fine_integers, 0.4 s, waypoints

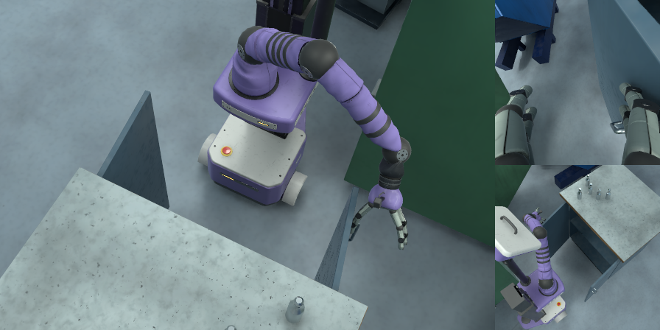R 401 552 848, 63 20 -75, 1 -97 -25, 126, tips 18 -74 147, 18 70 148, -18 74 147, -18 -74 147. Camera 1194 467 2508, -44 -18 -88, -45 89 4
40066,55198,84806,-27246,1176,-9769,12610,1842,-7390,14665,1842,7025,14803,-1842,7367,14672,-1842,-7368,14672

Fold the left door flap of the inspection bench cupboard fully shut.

43623,45800,81806,-27458,-529,-10269,12610,1842,-7381,14668,1842,7841,14501,-1842,7362,14674,-1842,-7362,14674
